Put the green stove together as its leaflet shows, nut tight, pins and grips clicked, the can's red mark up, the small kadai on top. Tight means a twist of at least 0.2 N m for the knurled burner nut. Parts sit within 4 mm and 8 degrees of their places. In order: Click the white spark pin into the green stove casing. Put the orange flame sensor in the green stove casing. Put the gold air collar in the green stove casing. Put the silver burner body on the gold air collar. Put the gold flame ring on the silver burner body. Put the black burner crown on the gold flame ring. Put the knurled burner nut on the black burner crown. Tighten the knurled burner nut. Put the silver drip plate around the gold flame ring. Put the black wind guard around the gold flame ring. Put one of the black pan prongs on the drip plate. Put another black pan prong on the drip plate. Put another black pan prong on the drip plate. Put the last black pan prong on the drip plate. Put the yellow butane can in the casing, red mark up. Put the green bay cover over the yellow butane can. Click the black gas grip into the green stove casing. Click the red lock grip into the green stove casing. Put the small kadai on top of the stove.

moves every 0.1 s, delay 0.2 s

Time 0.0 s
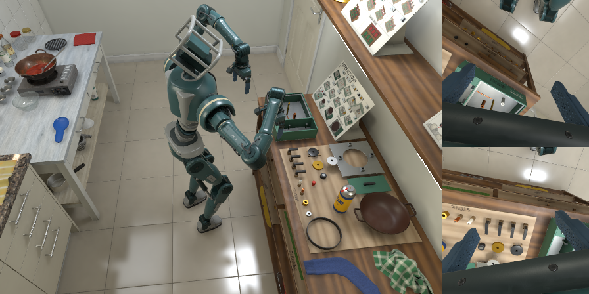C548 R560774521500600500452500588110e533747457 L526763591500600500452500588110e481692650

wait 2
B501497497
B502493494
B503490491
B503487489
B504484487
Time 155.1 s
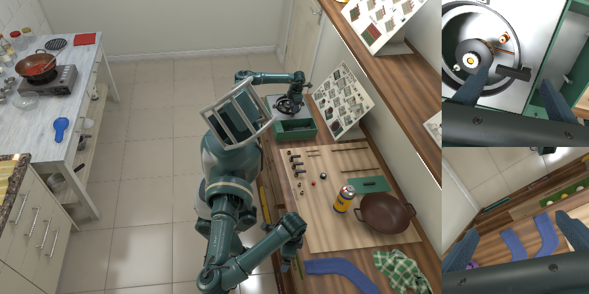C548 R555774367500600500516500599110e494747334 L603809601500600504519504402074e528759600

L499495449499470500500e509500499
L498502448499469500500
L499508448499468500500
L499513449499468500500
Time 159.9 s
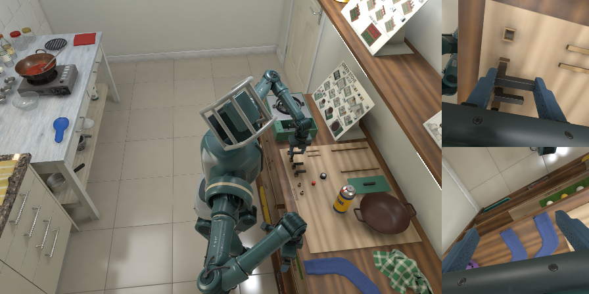C548 R555774367500600500516500599110e494747334 L600828530499600501599500511052e563751591

L500474534500515500500
L500473543499519499500
L500472546500520499500
L500473547500520500500
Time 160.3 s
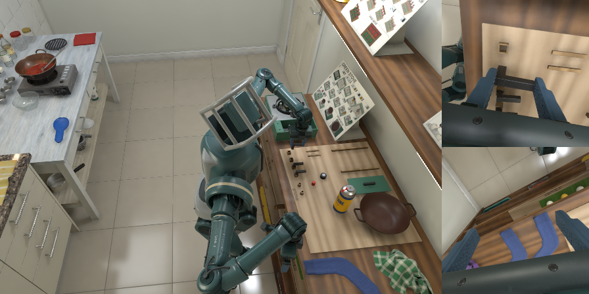C548 R555774367500600500516500599110e494747334 L601817542500600500600500493052e550752596

L499476547501520500500
L499478550500520500500
L500480552500521500500e475511502
L500481553500522500500e480514501
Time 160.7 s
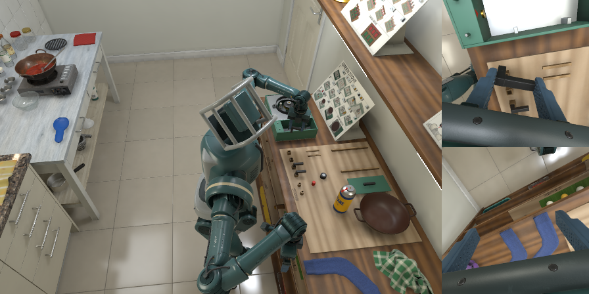C548 R555774367500600500516500599110e494747334 L601807561501600499594499465052e535756600

L499483553501523499500e485512500
L498484554501523499500e488506500
L498486553500523500500e492503500
L498491554500523500500
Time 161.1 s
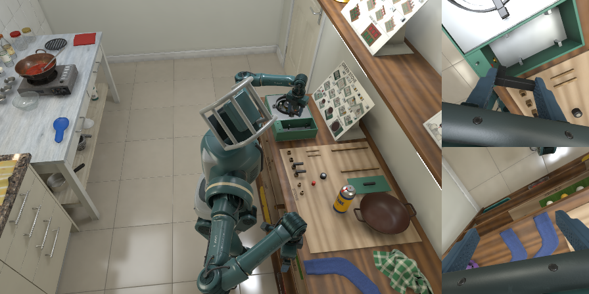C548 R555774367500600500516500599110e494747334 L601799584502600498578498438052e528760600

L499496554500523499500
L498501555501524500500
L498504556501524500500
L500507556501524500500
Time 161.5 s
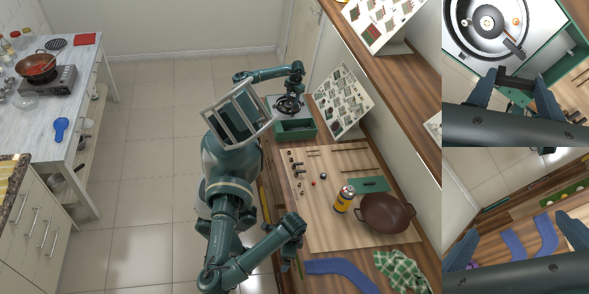C548 R555774367500600500516500599110e494747334 L600797606501600497553497415052e527760600

L502509554501522499500
L502510554501522499500
L501511550501519500500
L501518535501513500500
